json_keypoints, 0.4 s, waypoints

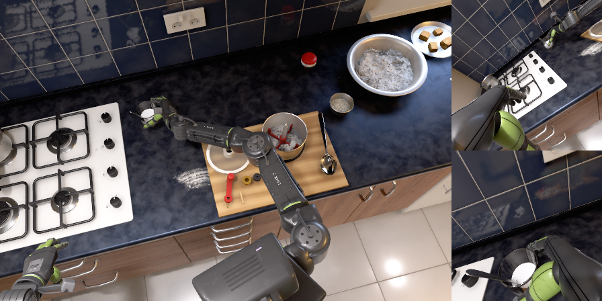R 797 -229 59, 66 48 -57, 59 -81 0, 96, tips 15 -12 123, 21 104 125, 4 106 125, -13 107 121, -28 104 102. L 459 285 250, 1 -4 -100, -86 50 -3, 96, tips 15 12 123, 21 -106 124, 4 -106 125, -13 -107 122, -28 -104 102. Base. Camera 3 62 1263, 35 -28 -89, -69 -72 -4
{"right": {"points": [717.5, -286.6, 127.7, 762.5, -181.8, 58.9, 830.9, -275.5, 58.7], "thumb": [15.3, -12.3, 122.9], "index": [21.4, 104.3, 124.7], "middle": [4.0, 106.2, 125.3], "ring": [-12.6, 107.0, 121.4], "little": [-28.1, 104.3, 102.3]}, "left": {"points": [457.6, 289.8, 369.9, 408.7, 313.9, 248.3, 508.8, 255.4, 251.8], "thumb": [15.1, 12.0, 123.1], "index": [21.1, -105.7, 124.2], "middle": [4.0, -106.2, 125.3], "ring": [-12.5, -106.9, 121.5], "little": [-28.1, -104.4, 102.2]}, "base": [0.0, 0.0, 0.000]}

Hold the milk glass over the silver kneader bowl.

{"right": {"points": [725.4, -280.5, 121.0, 770.8, -175.9, 52.1, 838.9, -269.8, 52.0], "thumb": [15.5, -11.8, 122.6], "index": [21.4, 105.9, 124.5], "middle": [4.0, 106.4, 125.3], "little": [-27.8, 104.6, 101.9]}, "left": {"points": [458.1, 290.2, 369.6, 409.1, 314.3, 248.1, 509.3, 255.9, 251.4]}, "base": [-0.1, -0.1, 0.000]}
